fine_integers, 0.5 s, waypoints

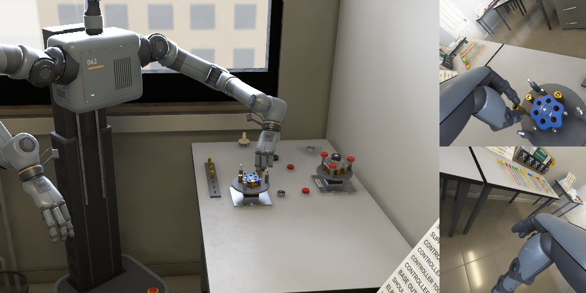R 443 -406 157, 0 0 -100, 100 0 0, 96, tips 17 -13 122, 29 106 123, 6 107 125, -18 107 121. L 563 305 125, 1 -1 -100, -51 86 -1, 2, tips 16 -33 123, 25 -58 125, 6 -44 70, -13 -41 62. Base. Camera 1541 -894 883, -64 65 -40, 71 71 1
44287,-40560,15742,-22205,-22206,8,9600,1683,-1274,12192,2906,10599,12349,560,10702,12461,-1797,10681,12107,56250,30510,12481,-8198,30228,-183,155,1638,-3312,12324,2451,-5840,12494,560,-4395,6960,-1327,-4106,6221,0,0,0

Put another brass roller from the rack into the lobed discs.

44260,-40543,15770,-22209,-22211,6,9600,1682,-1267,12195,2905,10593,12351,560,10697,12462,-1797,10676,12109,56125,30579,11518,-8179,30145,-585,0,1709,-3710,12221,2450,-5452,12333,560,-4395,7009,-1314,-4065,6232,-1,4,2
